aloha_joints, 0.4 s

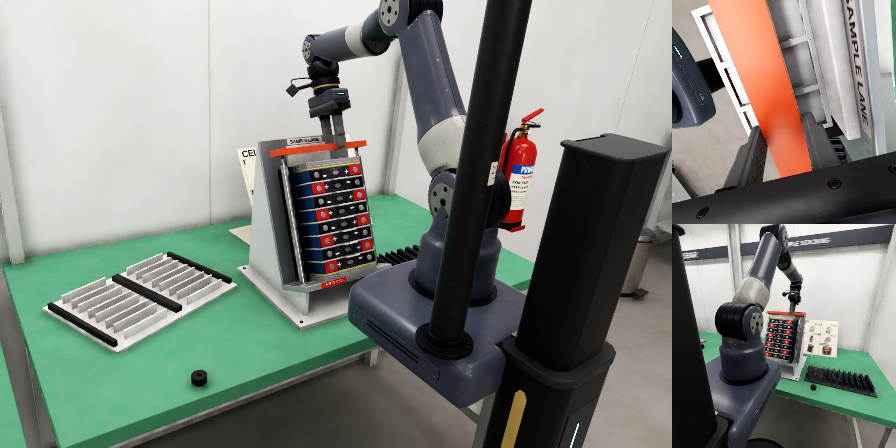R joints 5 43 61 -2 100 -93, 511 -48 357, -41 1 -91, 91 -3 -41, 36. Torso joints 589. Base. Camera -501 746 704, 71 -58 -40, -60 -80 8
[0.093, 0.745, 1.072, -0.028, 1.744, -1.628, 0.32, 0.589, 0.000, 0.000, 0.000]

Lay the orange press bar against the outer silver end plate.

[0.094, 0.743, 1.080, -0.026, 1.737, -1.626, 0.00, 0.589, 0.000, 0.000, 0.000]
